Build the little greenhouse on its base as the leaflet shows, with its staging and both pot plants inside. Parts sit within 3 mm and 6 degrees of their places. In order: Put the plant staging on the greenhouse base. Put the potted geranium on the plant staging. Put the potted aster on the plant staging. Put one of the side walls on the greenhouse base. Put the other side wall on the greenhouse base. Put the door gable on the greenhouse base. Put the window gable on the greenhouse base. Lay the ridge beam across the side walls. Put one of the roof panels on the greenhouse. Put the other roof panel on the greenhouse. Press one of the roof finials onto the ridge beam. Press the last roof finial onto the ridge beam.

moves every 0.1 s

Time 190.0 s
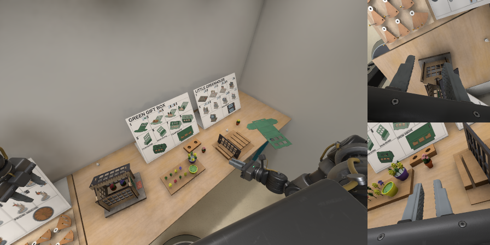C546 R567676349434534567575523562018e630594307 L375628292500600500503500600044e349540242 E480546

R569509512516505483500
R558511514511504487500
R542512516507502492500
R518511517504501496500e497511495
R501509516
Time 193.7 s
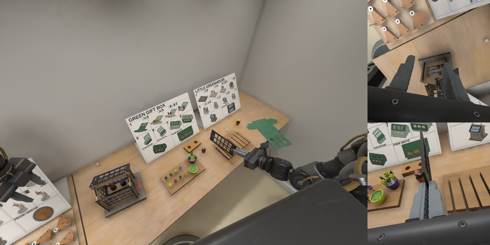C546 R565662357434537565572509568003e637582304 L375628292500600500503500600044e349540242 E480546

R436478470489483507500
R435481469488481507500
R435483469487480506500
R434484467486480506500
R434485465485479506500e482502523
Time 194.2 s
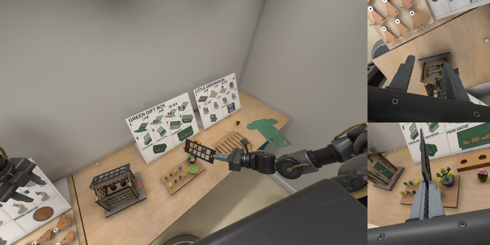C546 R534654342415539534547531583003e635579310 L375628292500600500503500600044e349540242 E480546

R433484465484479505500
R434484466484478505500
R434484466484478504500
R434485467484478504500e456510539
R434487469484479503500
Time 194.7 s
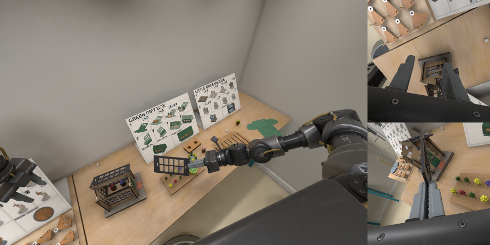C546 R502646325407536491514556582003e620583324 L375629292500600500503500600044e349540242 E480546

R434489471484479502500
R434493473485479501500
R434497477486480501500e427514532
R434503479487481501500
R434508482488483500500
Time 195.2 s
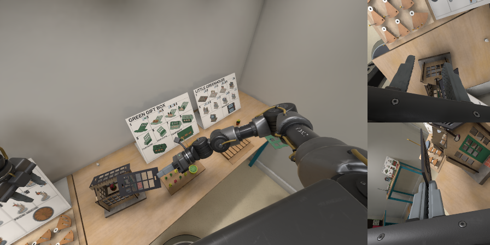C546 R470645313416527453487574566003e587589341 L375628292500600500503500600044e349540242 E480546

R434512485489484500500
R437515488491486500500
R449517493493489500500
R463517499495493500500
R479517505
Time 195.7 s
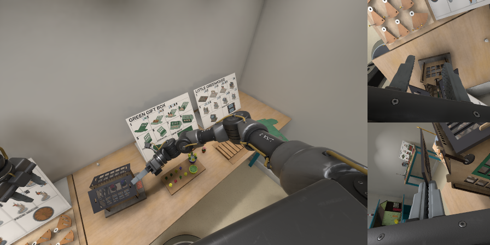C546 R446652310427519434475582552003e553599340 L375629292500600500503500600044e349540242 E480546

R490515508
R498510507
hold
hold
hold
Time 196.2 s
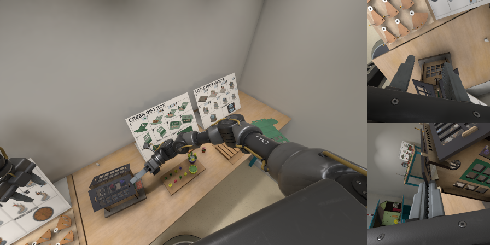C546 R444656312427519434475582552003e547601338 L375628292500600500503500600044e349540242 E480546

R499502502
R499504504501499500500
hold
R500501502
hold
hold
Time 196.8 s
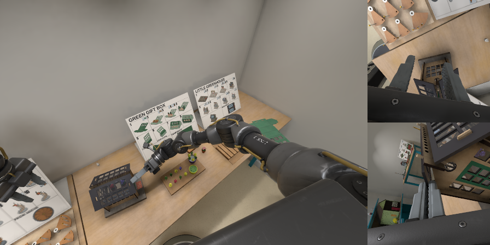C546 R443657313428520434475581552003e546601338 L375629292500600500503500600044e349540242 E480546

hold
R501500500500500501500
R501501500499500501500
R500503501499500501500
R499505502
hold
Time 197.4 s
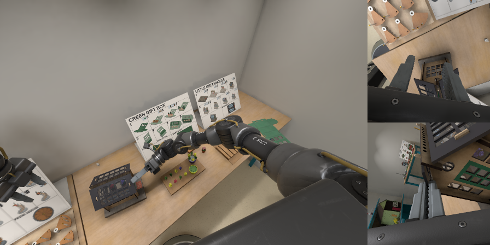C546 R443658313428519434474582552003e545602337 L375628292500600500503500600044e349540242 E480546

hold
hold
R500502501501501499500
R500503502
hold
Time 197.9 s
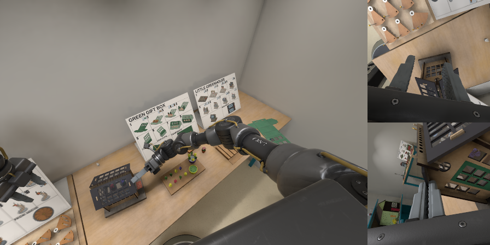C546 R443659314427520434475581553003e545602337 L375628292500600500503500600044e349540242 E480546

R501501500
hold
hold
R500501500500500499515
R500501500500500499511
hold
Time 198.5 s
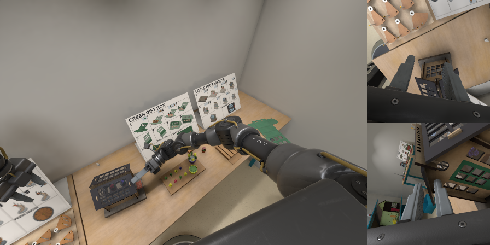C546 R443659314427520435476582552014e545602337 L375629292500600500503500600044e349540242 E480546

hold
hold
hold
R516500507500500500528
R532501516501501499500
R548502529503504495500
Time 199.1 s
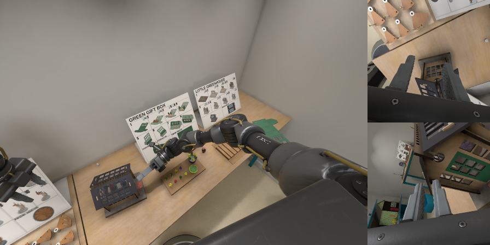C546 R451660318427522436477581553022e550601339 L375629292500600500503500600044e349540242 E480546

R553503535505507490500
R557505541506510487500
R557507543506511485500
R558509544507513484500e546468508
R557509544508514483500
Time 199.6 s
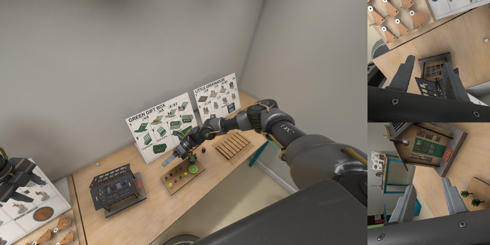C546 R478663338424545453507577564042e573589344 L375629292500600500503500600044e349540242 E480546

R557509545508516482500
R557508547509517482500
R557508548509519482500
R557508549510519483500
R556509548510520483500
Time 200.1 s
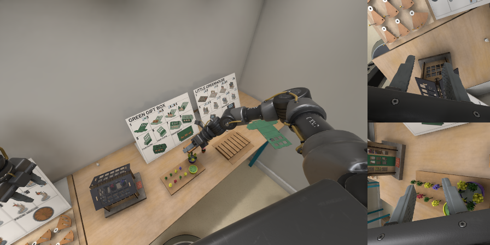C546 R506667361432572484547559566042e592576344 L375629292500600500503500600044e349540242 E480546

R558509549511520483500
R559508549511521484500e523485493
R562508549512522485500
R562507550512522486500
R562507549512521486500
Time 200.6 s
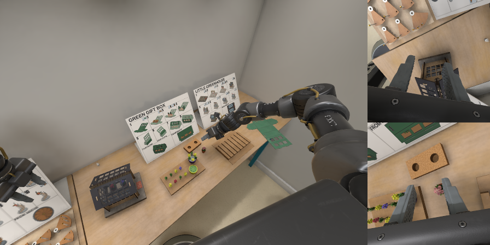C546 R535671385453586521580532551042e603570340 L375628292500600500503500600044e349540242 E480546

R561507549512521488500e509498495
R560507548512520489500
R560507547512519490500
R560507547512518490500
R558509545512516492500
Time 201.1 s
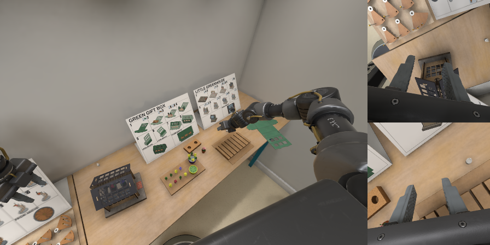C546 R564675409480585548596508526042e607572338 L375629292500600500503500600044e349540242 E480546

R554513542511514493500
R542519532509511495500
R527524521506508497500
R512526510504504498500
R503522504
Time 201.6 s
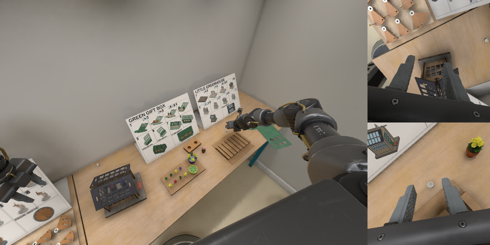C546 R580685420493580560599500513042e601583337 L375629292500600500503500600044e349540242 E480546

R499514500
hold
hold
hold
R498501505499500500488
R497502510
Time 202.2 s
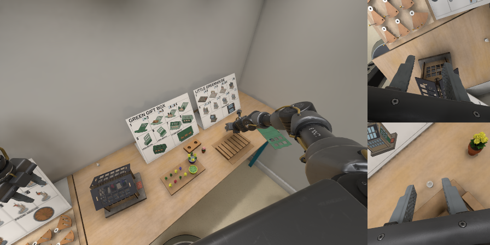C546 R580687421493580560599500513042e598586338 L375629292500600500503500600044e349540242 E480546

R497506509
R499511504
R500514501
R501515501
R501516501
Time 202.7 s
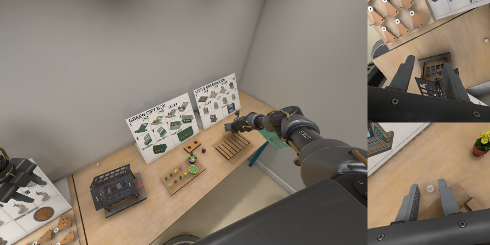C546 R579692423493580559599500513030e592592338 L375629292500600500503500600044e349540242 E480546

R500515500
R499512500
R500509499
hold
hold
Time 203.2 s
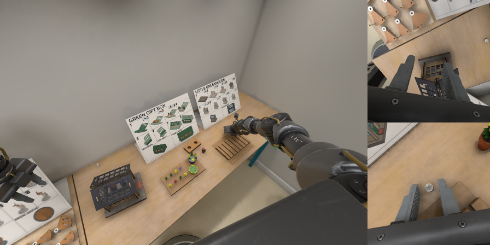C546 R579698423493580559599500513030e587598336 L375629292500600500503500600044e349540242 E480546

R501500500
hold
hold
R500500500500500500476
hold
hold
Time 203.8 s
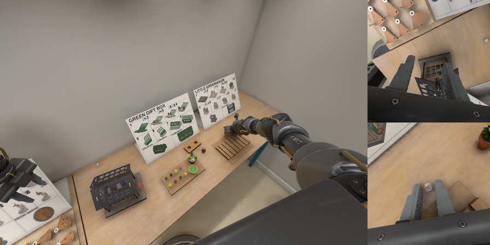C546 R579698423493580559599500513014e587598336 L375629292500600500503500600044e349540242 E480546

hold
hold
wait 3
R497487498500499500500
R492474495500498500500e525466509
R475468484498493498500
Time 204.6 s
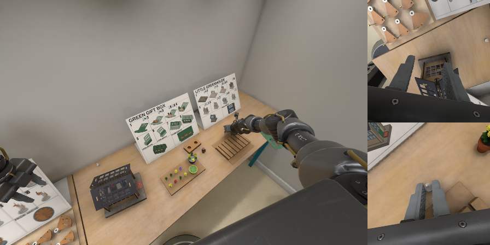C546 R578693423492580560599499514013e592592338 L375629292500600500503500600044e349540242 E480546

R456472472495488497500
R441473464494484496500
R436475462493482496500
R436477461493480496500
R436477461493478496500
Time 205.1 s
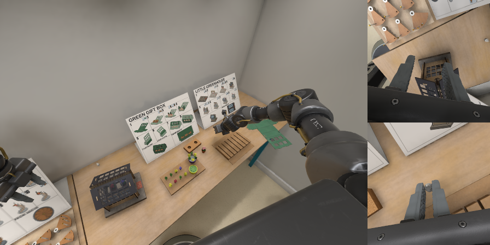C546 R553680407484585549592496538013e596575342 L375629292500600500503500600044e349540242 E480546

R438478460493477496500e484477512
R439480460494476497500
R439481458494475498500
R440481458494474498500
R440481456495473499500e472483510
